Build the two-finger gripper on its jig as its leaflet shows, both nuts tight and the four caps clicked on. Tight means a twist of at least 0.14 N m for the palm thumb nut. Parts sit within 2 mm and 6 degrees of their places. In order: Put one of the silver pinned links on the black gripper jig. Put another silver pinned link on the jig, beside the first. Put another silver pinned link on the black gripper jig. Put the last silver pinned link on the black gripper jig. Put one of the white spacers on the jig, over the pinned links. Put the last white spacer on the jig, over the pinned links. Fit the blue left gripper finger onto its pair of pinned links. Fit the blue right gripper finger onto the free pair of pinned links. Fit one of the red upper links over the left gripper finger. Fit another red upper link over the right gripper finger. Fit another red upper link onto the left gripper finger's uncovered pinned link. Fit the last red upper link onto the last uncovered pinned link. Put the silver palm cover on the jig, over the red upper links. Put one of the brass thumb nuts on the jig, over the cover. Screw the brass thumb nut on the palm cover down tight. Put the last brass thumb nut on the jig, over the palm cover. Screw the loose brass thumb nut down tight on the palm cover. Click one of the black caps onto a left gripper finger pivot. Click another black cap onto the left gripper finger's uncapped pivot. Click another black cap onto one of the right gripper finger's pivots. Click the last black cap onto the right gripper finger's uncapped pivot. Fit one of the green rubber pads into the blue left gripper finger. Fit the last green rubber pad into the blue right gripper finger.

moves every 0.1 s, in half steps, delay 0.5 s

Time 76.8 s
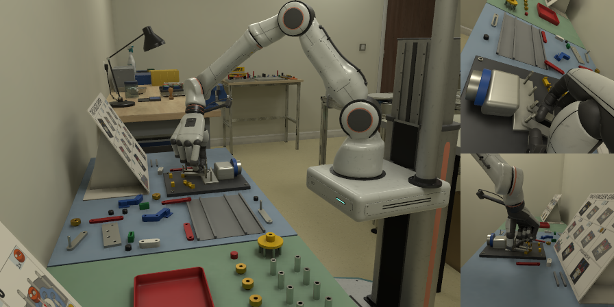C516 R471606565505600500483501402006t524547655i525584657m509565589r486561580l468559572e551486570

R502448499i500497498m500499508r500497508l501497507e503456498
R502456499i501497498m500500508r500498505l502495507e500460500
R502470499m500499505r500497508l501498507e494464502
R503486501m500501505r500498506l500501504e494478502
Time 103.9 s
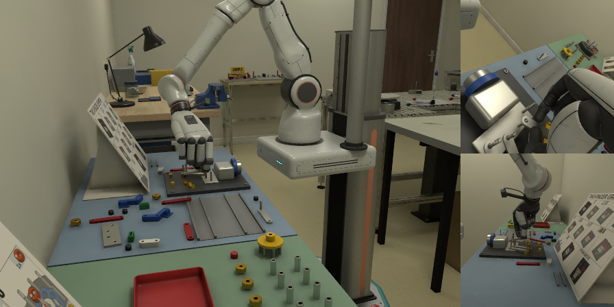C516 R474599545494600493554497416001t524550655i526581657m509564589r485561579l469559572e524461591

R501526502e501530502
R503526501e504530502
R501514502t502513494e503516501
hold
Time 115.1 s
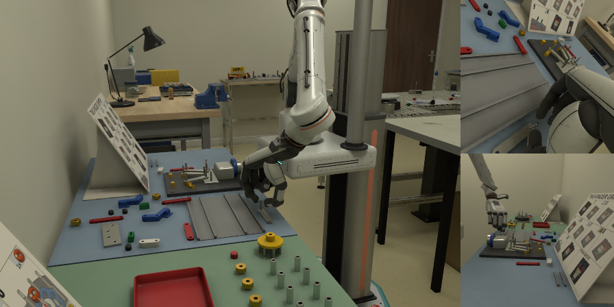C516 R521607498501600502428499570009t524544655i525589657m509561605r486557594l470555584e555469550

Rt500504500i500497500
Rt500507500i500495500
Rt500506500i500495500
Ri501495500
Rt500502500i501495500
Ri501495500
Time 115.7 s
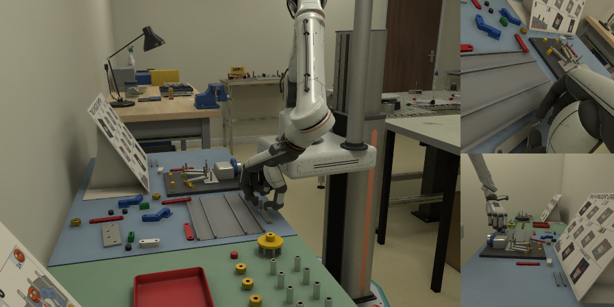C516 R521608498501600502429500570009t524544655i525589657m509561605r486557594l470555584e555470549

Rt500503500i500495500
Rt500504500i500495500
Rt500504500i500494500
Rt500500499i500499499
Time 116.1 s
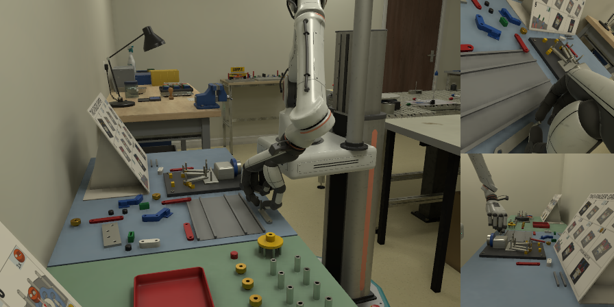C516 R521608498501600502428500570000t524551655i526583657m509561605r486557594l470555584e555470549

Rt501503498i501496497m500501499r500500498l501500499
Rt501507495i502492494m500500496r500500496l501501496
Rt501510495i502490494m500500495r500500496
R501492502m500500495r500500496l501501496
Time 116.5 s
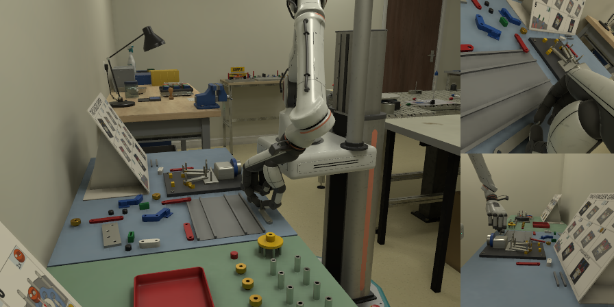C516 R521608498501600502428500570000t524553655i526578657m509561605r486557594l470555584e555470549

R501486502m500500495r500500496l501501497
R499484503i502491496m500500496r500500496l501501497
R499484503m500500496r500501496l500501497
Rm500500496r500501496l500500497
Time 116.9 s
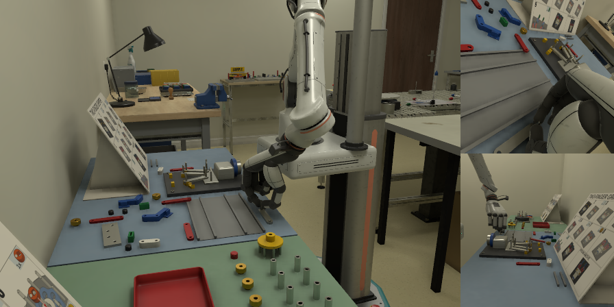C516 R521608498501600502428500570000t525554654i527576656m509562602r486557591l470556582e555470549

Rm500500496r500501496l500500497
Rt502509496m500500496r499501496l500501497
hold
R498496501500498500500m500501497r499502498l500501498
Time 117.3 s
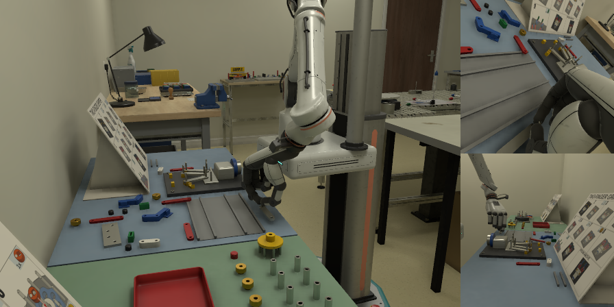C516 R521606498501600502428500570000t524554653i527576656m510562597r486557587l471557578e555469550

R491484496500494500500
R477474491500490500500
R453476475499478503500m500501499r500502498l500501499
R431484459500466504500
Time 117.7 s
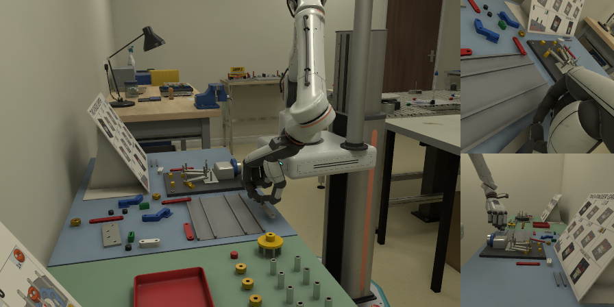C516 R521605498501600502428500570000t524554654i527576656m510562591r486558582l470558574e555468550

R418492453500458504500
R413500456500456507500
R409502461498458508500
R405502463497458507500
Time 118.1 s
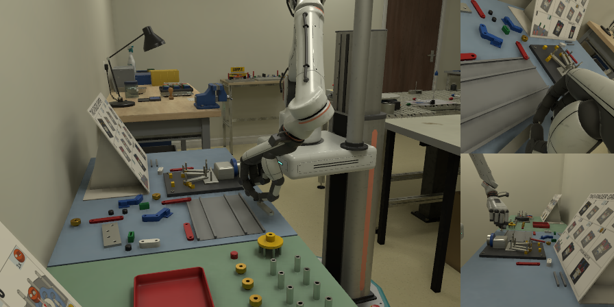C516 R518602497501600502425500567000t525554654i527576656m510563589r486560581l469559573e554467552

R399502467495456508500
R400502474495458508500
R401502478495458508500
R398502482494458506500
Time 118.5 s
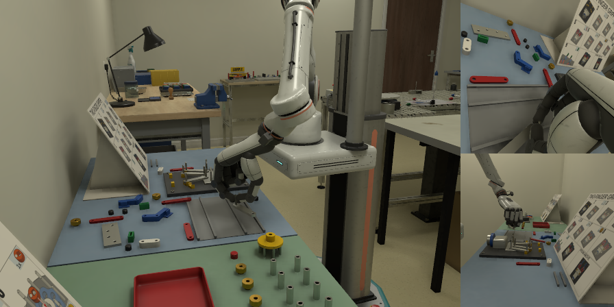C516 R500601487498600503409497542000t525554654i527576656m510564589r486561579l469560572e550468552

R397504487494460506500
R402504491494464506500
R421504496494470506500
R442506499493478504500
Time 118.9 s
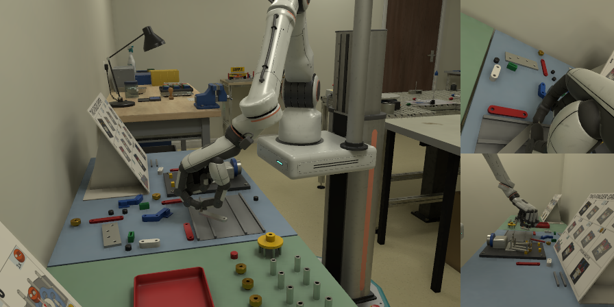C516 R478601479494600501401494510000t525554654i527576656m510564589r486561579l469560572e542469552

R468506502495488503500
R486508504497494502500
R495512503
R499514503
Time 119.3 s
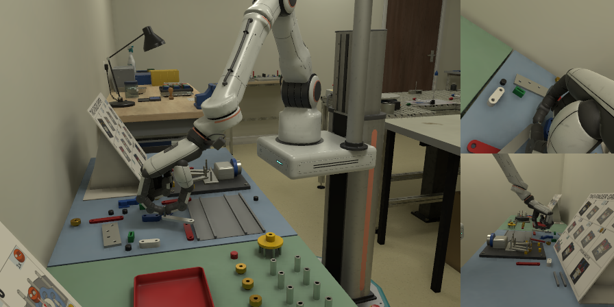C516 R455603474492600497402492480000t525554654i527576656m510564589r486561579l469560572e532471554

R501512502
R501510502
R501506502
hold
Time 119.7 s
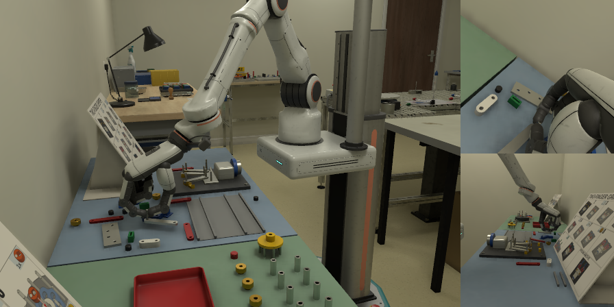C516 R447605474491599494406490468000t525554654i527576656m510564589r486561579l469560572e526473554

hold
hold
hold
Rt501505498i500496497
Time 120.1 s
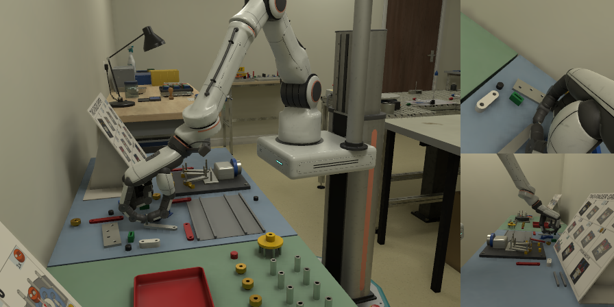C516 R446608474491599494406489469000t525554654i527576656m510564589r486561579l469560572e526475553

Rt501500500i500499500
Rt500499500i500501500
Rt500498500i501501500
Rt500498500i500502500
Rt500497500i500503500
Rt500491500i498511499m500499506r500498505l501498505
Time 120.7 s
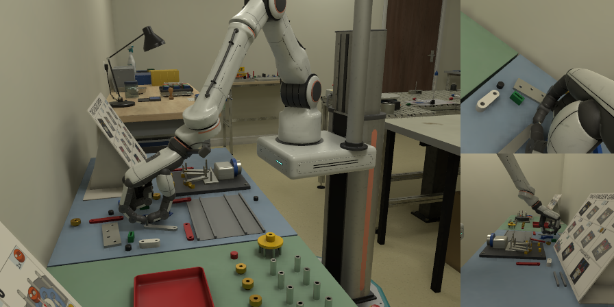C516 R446608474491599494406489469000t525554654i527576657m510564589r486561579l469560572e526475553

Rm500499508l500498504
Rt500495501i498508500m499501510r500497510l501497508
Rm499500509l500499505
Rm499499508r500500505l500500505
Rm500500503r500500503l500500502
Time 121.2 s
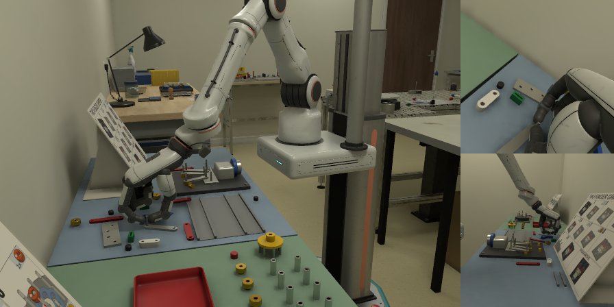C516 R446609474491599494406489469000t525551654i527580657m510564589r486561579l469560572e526475553

R501490502m500500503r500500503l501500502
R501476502i500499500m500500502l501500502
R501454502r500500502l501500502
R501430502
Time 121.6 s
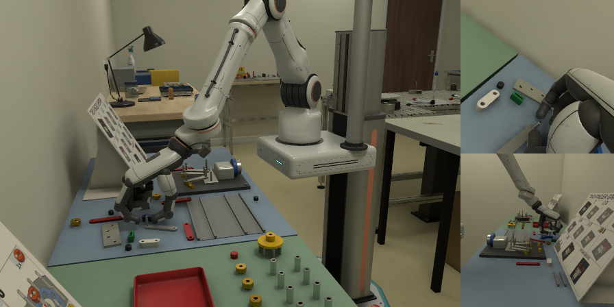C516 R446609474491599494406489469011t524544655i525590657m509563601r486557589l469557580e526475553

R506424494500490500500m500500501l500499501
R514432477501472497500
R515452471501466494500l501499501
R513472475500472496500
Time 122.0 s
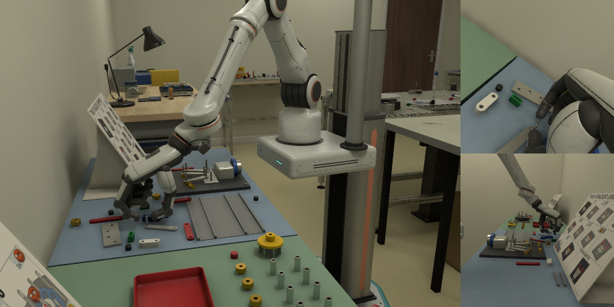C516 R446604474491599493406489469010t524544655i525590657m509562605r486558593l469557583e527472555

R510490482498478497500
R509496485498482497500
R508494486499482498500
R509494485499480498500
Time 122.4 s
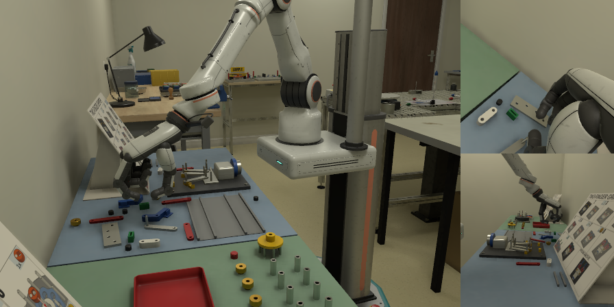C516 R449590469493600493412491454010t524544655i525589657m509562605r486558593l469556584e531467561

R509496485498482497500
R508496486500482496500
R508496486501482497500
R510496486499482498500
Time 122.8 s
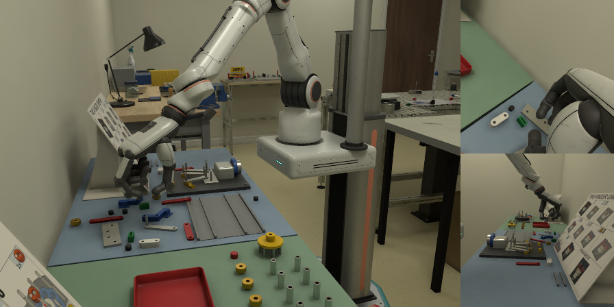C516 R451588464496600492420492441010t524544655i525589657m509562605r486558593l470556585e530468562

R512496485499482498500
R512494485499482498500
R512496485501480497500
R512496485500478496500
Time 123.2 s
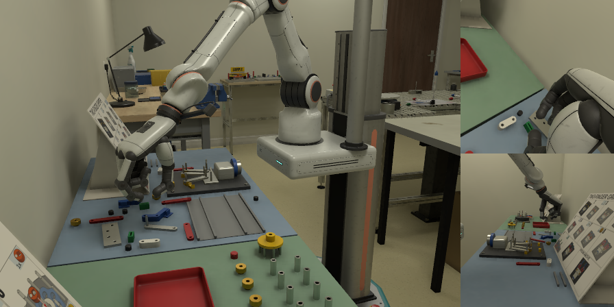C516 R452588461499600492427494432010t524544655i525589657m509562605r486558593l470556585e529468561

R514494484500472496500
R517492482500464496500
R518492484501462494500
R514494515501460494500
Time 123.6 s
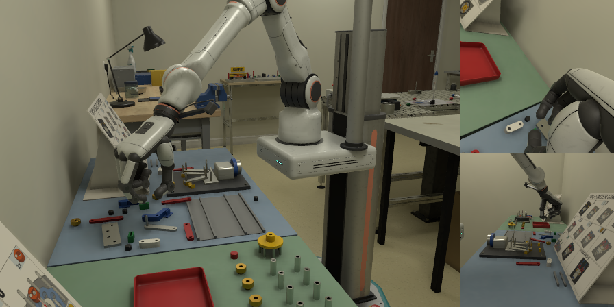C516 R454587457501600492438495422010t524544655i525589657m509562605r486558593l470556585e527470560

R509494556501458494500
R504512581501464494500
R501540583501476494500
R501556561502488496500
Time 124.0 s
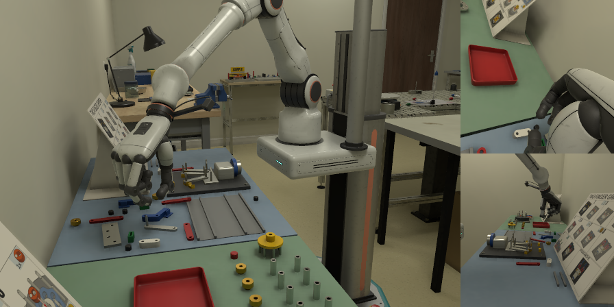C516 R458586452506600495461497408010t524544655i525589657m509562605r486558593l470556585e523473558

R502554529
R501538509502498499500
R502522506
R502506503
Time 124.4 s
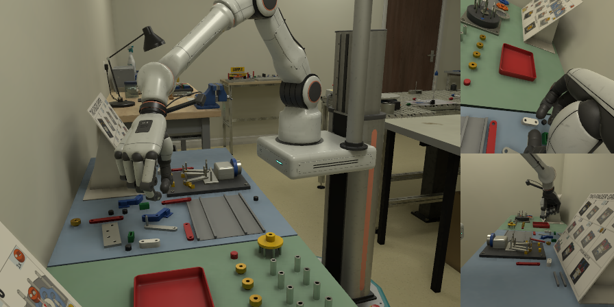C516 R460588464508600498484499401010t524544655i525589657m509562605r486558593l470556585e520472561

hold
hold
hold
hold
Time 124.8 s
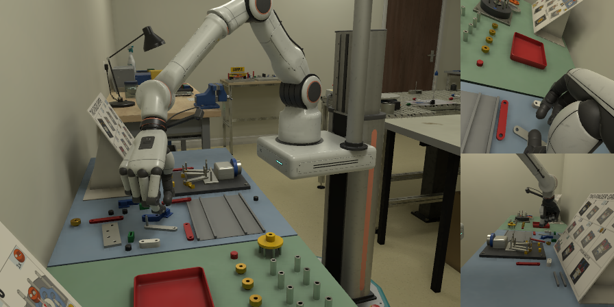C516 R460599469509600499488500401010t524544655i525589657m509562605r486558593l470556585e516475561

hold
R502498503
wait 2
R501514502499502498500
R500534500499506498500
R499548498500508500500
R500548500500506500500
R501534502
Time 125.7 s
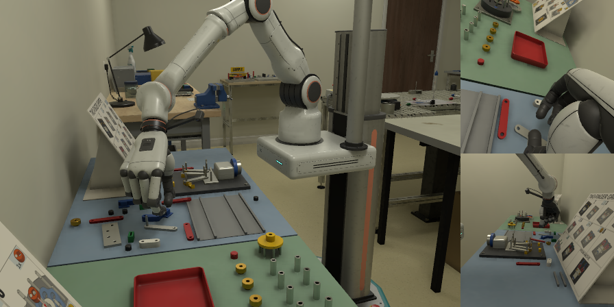C516 R460599469509600499488500401010t524544655i525589657m509562605r486558593l470556585e516475561

R499518503
R501506502
hold
R501498502
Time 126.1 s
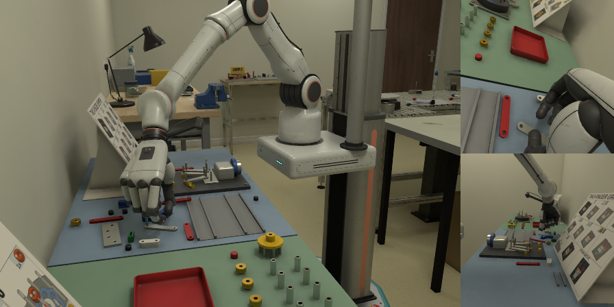C516 R460606469510599498484500401010t524544655i525589657m509562605r486558593l470556585e514478559

hold
hold
hold
Rt500505500i501495500
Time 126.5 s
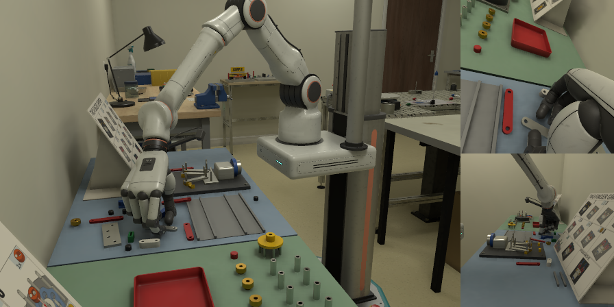C516 R459611469510599498483500401010t524544655i525589657m509562605r486558593l470556585e512480557

hold
Ri501494500
Rt500503500i500494500
Ri500495500
Rt500503500i500494500
Rt500499499i500499499
Rt500503497i501495497m500500498r500500499l500500499
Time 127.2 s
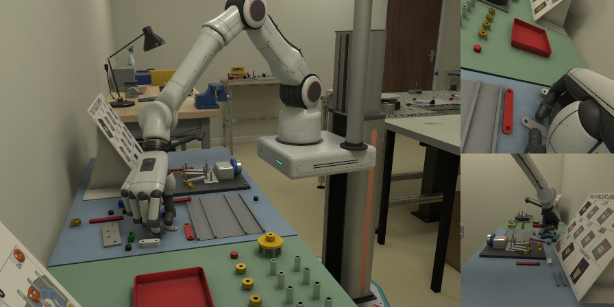C516 R459611469510599498483500401005t525548655i526586657m509562605r486558593l470556585e512480557

Rt501508495i502492495m500499495r500500496l500500496
Rt501511495i502490495l501500496
R501494502m500500495r500500496l501501496
R501486502t501512495i501490495m500500495r500500496l501501496
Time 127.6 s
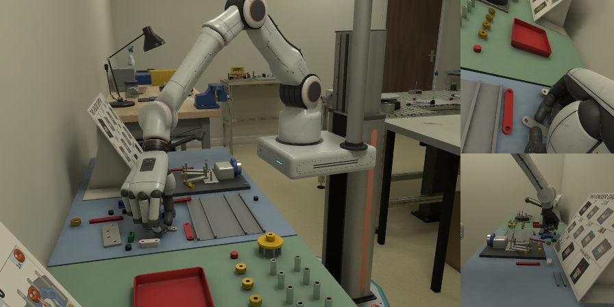C516 R459611469510599498483500401000t524550656i526581658m509562605r486558593l470556585e512480557

R503474508r500500496
R502462518499496503500m500500496r500501496l500501497
R501458539499490503500m500500496r500501496l500501497
R505462571501480502500
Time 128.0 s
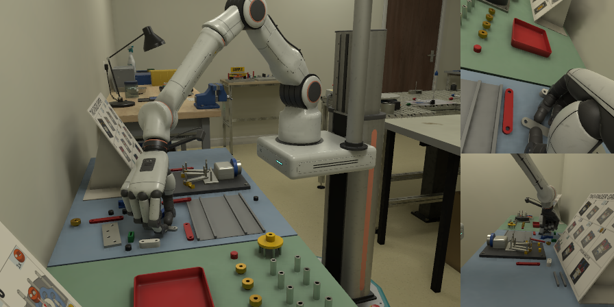C516 R459612469510599498483500401000t524549655i526580657m509561601r486557590l470556581e512480557

R509472596501474502500m500501496r499501496l500501497
R514476607502470503500
R520480610502468503500
R524480613501466502500m500502498r500502498l500501499
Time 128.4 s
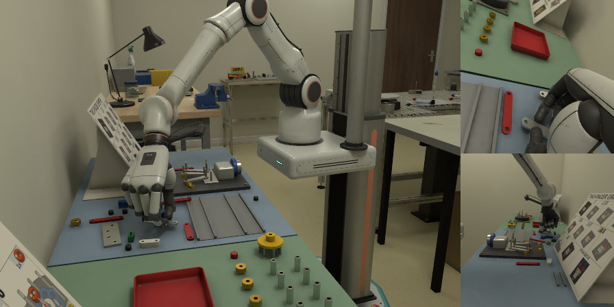C516 R460607470509600498484500401000t524549655i526580657m509561596r486557586l470557577e514477559

R529480612501466502500
R532480610503466501500
R538478608504466502500
R542478606504466502500
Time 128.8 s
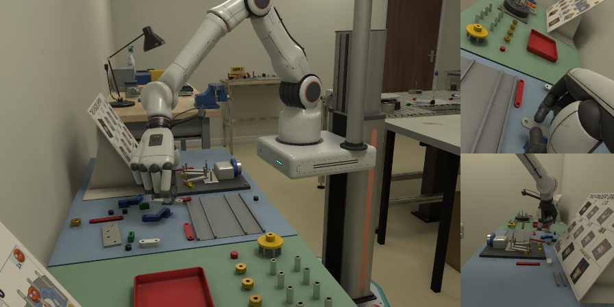C516 R461600489506600499502499400001t524549655i526580657m509562591r486559581l469558574e517470570

R541478595503468501500
R535484577502472499500
R527492557503480498500
R519500540503486498500
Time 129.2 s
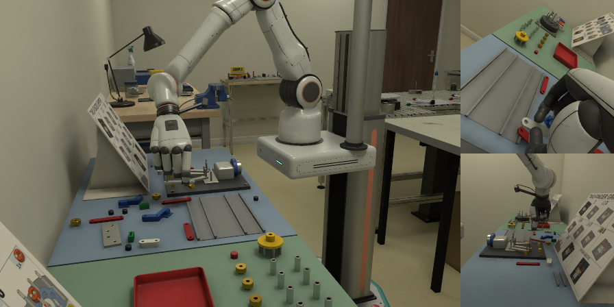C516 R467596512502600499527498404002t524549655i526580657m509564589r486560580l469559573e522464580

R512506523503492498500
R508510512503496498500
R504508507
hold
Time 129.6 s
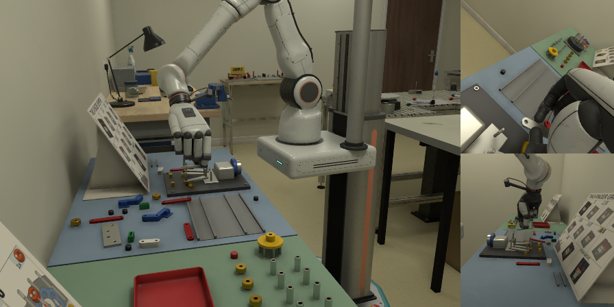C516 R476591532498600498548499412002t524549655i526580657m509564589r486560580l469559573e529460588

hold
hold
hold
hold
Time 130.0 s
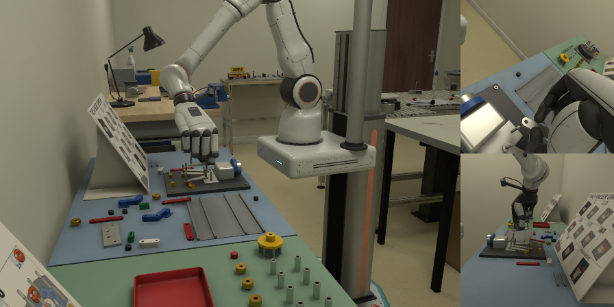C516 R479593538499600499554500416002t524549655i526580657m509564589r486560580l469559573e530460589

hold
R500500500
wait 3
R500502504498502501500
R500504507498504501500t503512495r499501499
